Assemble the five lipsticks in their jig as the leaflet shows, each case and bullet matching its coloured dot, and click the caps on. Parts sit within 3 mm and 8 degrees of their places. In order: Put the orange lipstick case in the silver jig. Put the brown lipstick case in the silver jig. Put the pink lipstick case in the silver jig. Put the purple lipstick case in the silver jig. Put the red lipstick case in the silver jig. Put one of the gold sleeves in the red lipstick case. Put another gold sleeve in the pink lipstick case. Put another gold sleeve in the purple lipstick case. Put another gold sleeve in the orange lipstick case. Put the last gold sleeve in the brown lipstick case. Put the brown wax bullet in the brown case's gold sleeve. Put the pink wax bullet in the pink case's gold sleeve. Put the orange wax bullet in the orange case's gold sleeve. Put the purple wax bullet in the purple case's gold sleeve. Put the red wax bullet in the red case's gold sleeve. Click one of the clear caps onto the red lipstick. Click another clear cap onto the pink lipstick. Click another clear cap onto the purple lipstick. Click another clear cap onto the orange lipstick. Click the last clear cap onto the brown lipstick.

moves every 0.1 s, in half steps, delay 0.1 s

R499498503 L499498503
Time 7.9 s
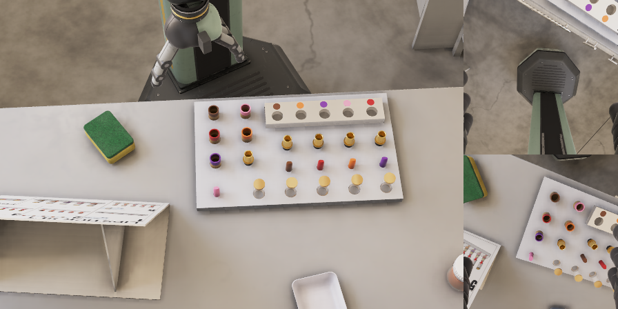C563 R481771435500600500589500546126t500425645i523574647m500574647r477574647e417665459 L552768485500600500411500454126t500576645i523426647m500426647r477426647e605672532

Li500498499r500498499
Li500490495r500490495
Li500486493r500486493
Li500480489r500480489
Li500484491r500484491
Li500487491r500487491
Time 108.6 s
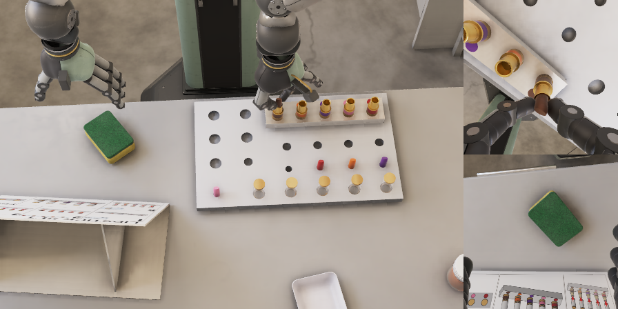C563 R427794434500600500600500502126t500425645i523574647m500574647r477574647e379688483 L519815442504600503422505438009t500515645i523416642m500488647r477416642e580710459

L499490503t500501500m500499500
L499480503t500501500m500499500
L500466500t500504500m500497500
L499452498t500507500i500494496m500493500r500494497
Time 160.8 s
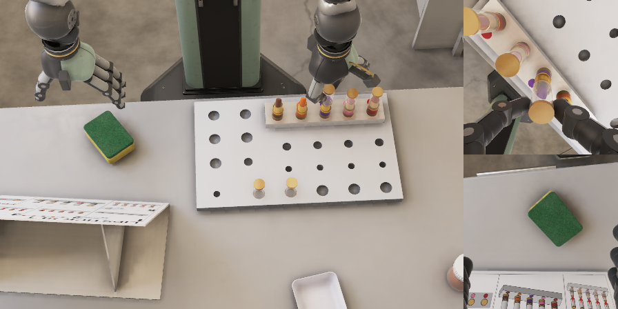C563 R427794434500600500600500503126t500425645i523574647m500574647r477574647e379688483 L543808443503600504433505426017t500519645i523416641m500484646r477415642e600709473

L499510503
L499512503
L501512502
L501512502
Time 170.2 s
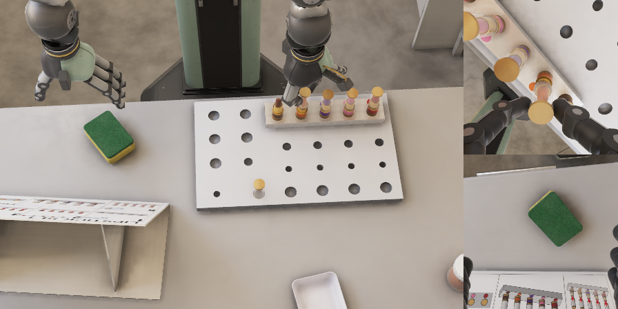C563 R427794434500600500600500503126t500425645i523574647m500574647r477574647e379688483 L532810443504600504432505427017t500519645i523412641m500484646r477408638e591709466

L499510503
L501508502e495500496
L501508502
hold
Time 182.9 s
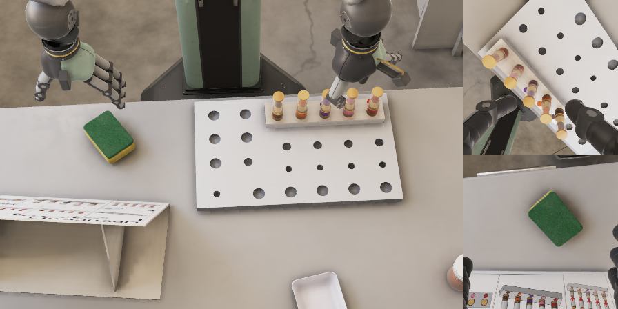C563 R427794434500600500600500502126t500425645i523574647m500574647r477574647e379688483 L550784428504600504432505427045t500532645i523401632m500470647r477398629e595694480

hold
hold
hold
hold
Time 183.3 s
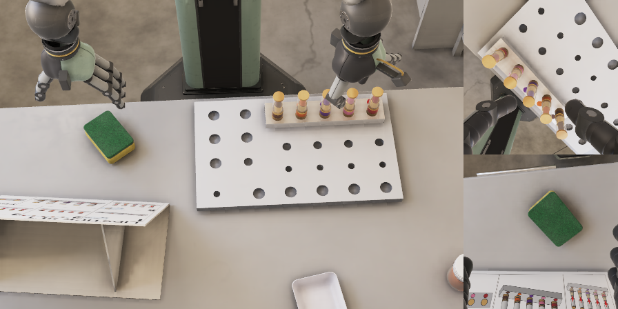C563 R427794434500600500600500503126t500425645i523574647m500574647r477574647e379688483 L550784428504600504432505427045t500532645i523401632m500470647r477398629e595694480

done
